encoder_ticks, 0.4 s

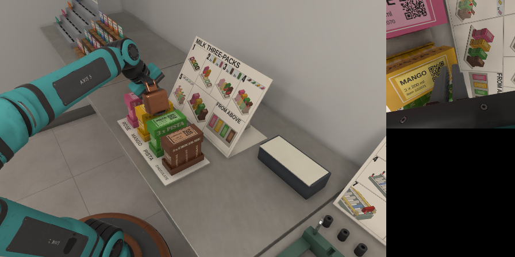R joints -37 -28 124 -21 59 132, 428 189 154, 53 2 -85, 85 2 53, 7. Base. Camera 80 -555 694, 42 64 -64, 84 -54 0
1630,1729,3453,1813,2722,3547,7,0,0,2048

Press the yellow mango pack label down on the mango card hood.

1631,1732,3458,1810,2715,3550,8,0,0,2048
